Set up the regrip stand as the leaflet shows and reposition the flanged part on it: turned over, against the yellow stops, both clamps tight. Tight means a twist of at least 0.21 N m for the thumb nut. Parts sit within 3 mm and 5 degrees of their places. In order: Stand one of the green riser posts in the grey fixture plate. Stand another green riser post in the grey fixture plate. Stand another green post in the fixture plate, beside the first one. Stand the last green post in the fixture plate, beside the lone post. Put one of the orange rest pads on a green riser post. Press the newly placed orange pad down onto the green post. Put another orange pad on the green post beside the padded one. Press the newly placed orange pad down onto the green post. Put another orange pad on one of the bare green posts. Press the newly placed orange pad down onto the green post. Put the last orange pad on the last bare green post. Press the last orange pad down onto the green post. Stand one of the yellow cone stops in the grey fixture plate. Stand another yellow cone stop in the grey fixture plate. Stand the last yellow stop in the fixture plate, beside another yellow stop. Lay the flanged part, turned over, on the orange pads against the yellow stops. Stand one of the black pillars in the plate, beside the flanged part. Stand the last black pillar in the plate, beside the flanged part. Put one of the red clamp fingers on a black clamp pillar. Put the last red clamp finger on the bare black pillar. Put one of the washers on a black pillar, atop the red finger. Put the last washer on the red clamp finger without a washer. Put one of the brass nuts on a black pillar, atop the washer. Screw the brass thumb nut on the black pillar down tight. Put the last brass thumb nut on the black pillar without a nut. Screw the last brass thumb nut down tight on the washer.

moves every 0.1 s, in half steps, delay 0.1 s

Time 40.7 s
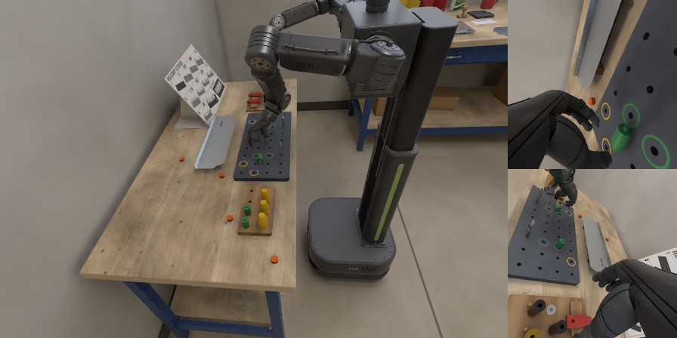C542 R505637574500600500433500426080t513490603i518589604m503590605r489590602l476588586e591580607 L488665461502582442600500502035t513485604i520437605m505437605r492466555l482467550e502566444

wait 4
L502498496
hold
hold
L501500496
hold
hold
L502512498
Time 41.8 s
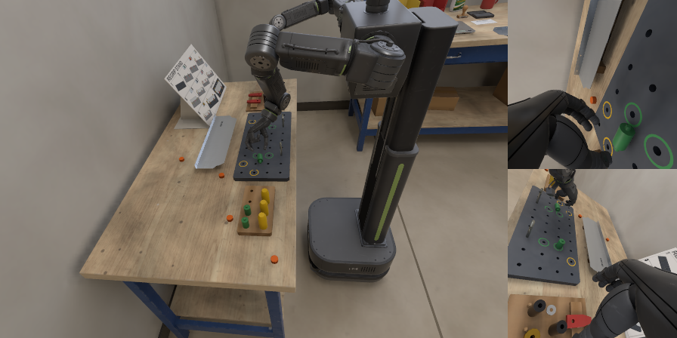C542 R505637574500600500433500426080t513490603i518589604m503590605r489590602l476588586e591580607 L487665460502581442600500503035t513485604i520437605m505437605r492466555l482467550e502566444

L504526499500502500500
L504540499
L504546499
L502544498
L504538499e498538502
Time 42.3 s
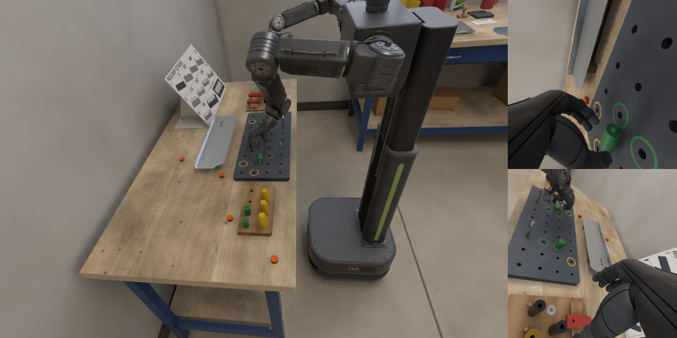C542 R505637574500600500433500426080t513490603i518589604m503590605r489590602l476588586e591580607 L488671460501581441600500502035t513485604i520437605m505437605r492466555l482467550e501571446

L502524498e498530500
hold
hold
hold
hold
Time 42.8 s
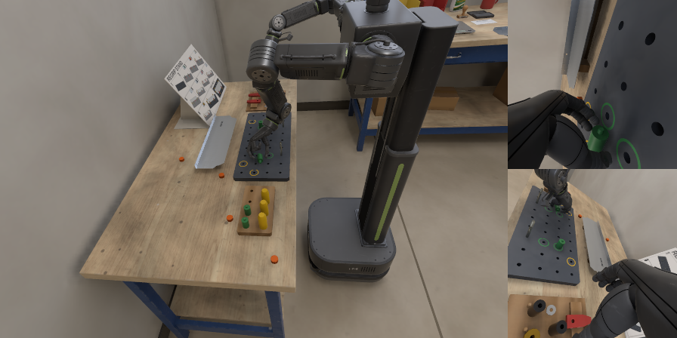C542 R505637574500600500433500426080t513490603i518589604m503590605r489590602l476588586e591580607 L488675461501581441600500502035t513485604i519437605m505437605r492466555l482467550e501576446

Lt500497500i501503500m500503500
Lt500495500i501505500m500505500
Lt500495500m500505500
Lt500495500i500506500m500505500
Lt500496500i500506500m500505500
Lt500496500i500506500m500505500
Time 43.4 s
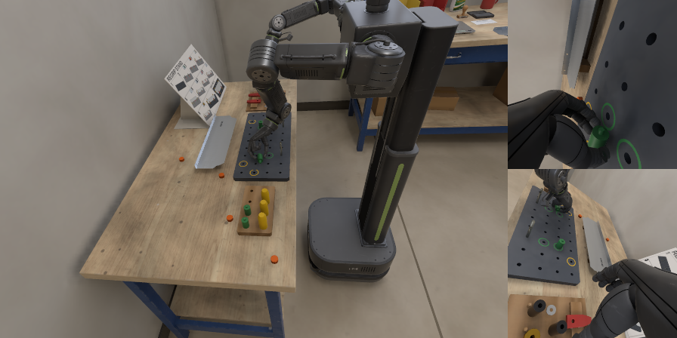C542 R505637574500600500433500426080t513490603i518589604m503590605r489590602l476588586e591580607 L487675461501581441600500502024t513479604i520441606m505443605r492466555l482467550e501576446

Lt500496500i500506500m500505500
Lt500496500i500507500m500501500
Lt500501500i501507500
Lt500497499i500503499m500503499
Lt501489497i500506498m500506498r500500499l500500499
